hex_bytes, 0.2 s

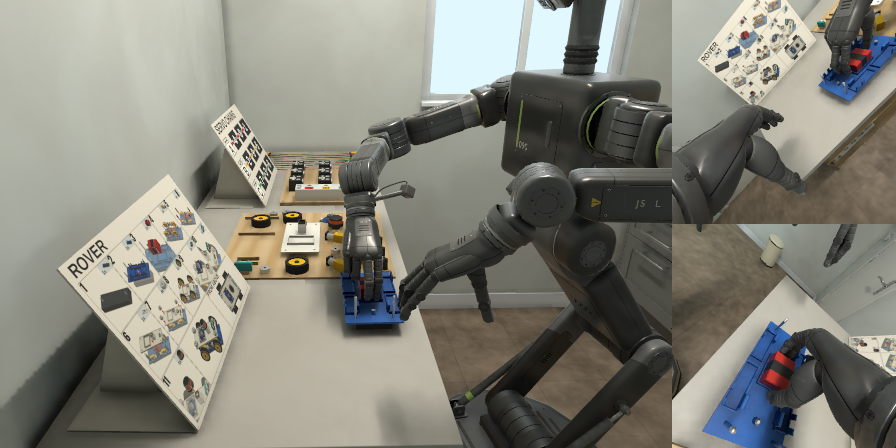R 68 496 899, 0 100 2, 6 2 -100, 63, tips 15 8 125, 24 86 125, 6 85 125, -10 40 66, -21 39 59. L 165 399 642, 0 100 0, 97 0 -23, 96, tips 15 12 123, 21 -106 124, 4 -106 125, -13 -107 122, -28 -104 102. Base. Camera 551, 0 38 93, 100 0 0

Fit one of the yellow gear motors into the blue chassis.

8097B27008008008001977FF778800800882807800894800800800800800800800800800800800800800000800800800800800800800800800800800800800800800800800800
